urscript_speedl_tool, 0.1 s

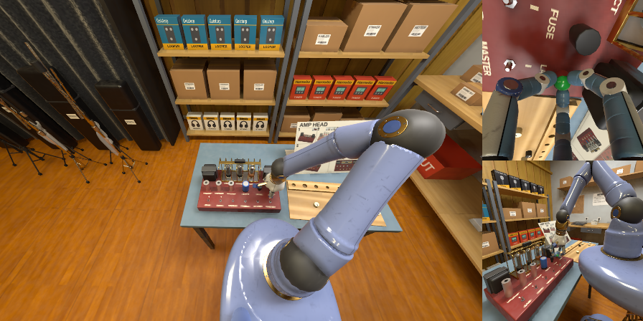R 152 716 381, 3 98 20, 27 -20 94, 16, tips 0 -17 146, 14 7 146, -14 8 146. Base. Head 0 52. Camera 795, 0 79 61, 100 0 0

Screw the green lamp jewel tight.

speedl(in_tool([0.000, 0.005, -0.023, 0.00, 0.00, 0.00]), a=5)
rq_move(253)
set_thumb([0.000, -0.027, 0.012])
set_index([0.051, 0.015, 0.026])
set_middle([-0.039, 0.033, 0.029])
set_base([0.000, 0.000, 0.00])
set_head([0.00, 0.00])
